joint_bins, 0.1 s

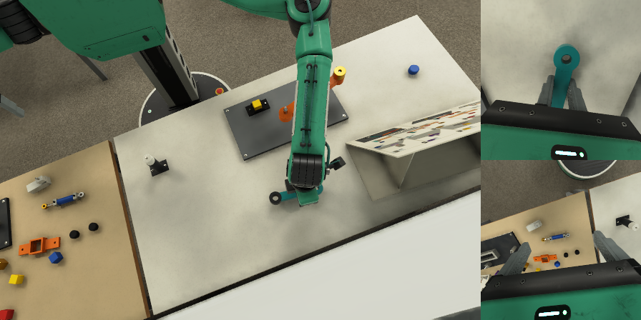R joints 113 65 -79 126 118 -109 67, 399 -291 320, 0 0 -100, 0 100 0, 110. L joints 94 45 -107 67 98 -77 -70, 715 409 43, 0 0 -100, 100 -3 0, 23. Torso joints 560. Camera 899 310 891, -36 -5 -93, 23 96 -14

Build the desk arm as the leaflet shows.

128 128 128 128 128 128 128 255 133 130 131 131 128 122 128 0 128
